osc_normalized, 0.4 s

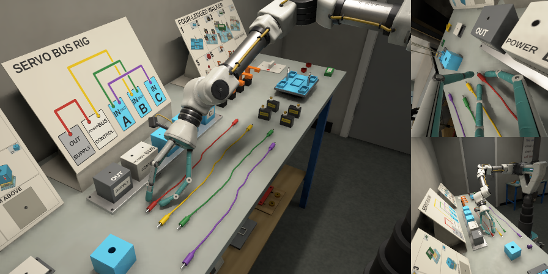R 599 224 24, 5 76 -64, -4 -64 -77, 31, tips 0 -22 200, 19 11 200, -19 11 200. Base. Camera 215 674 610, 39 -72 -57, -88 -47 -1

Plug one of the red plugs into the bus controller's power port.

[-0.003, 0.000, -0.058, 0.000, 0.000, 0.000, 0.65, 0.000, 0.000, 0.000, 0.000, 0.000, 0.000, 0.000, 0.000, 0.000, 0.000, 0.000, 0.000]
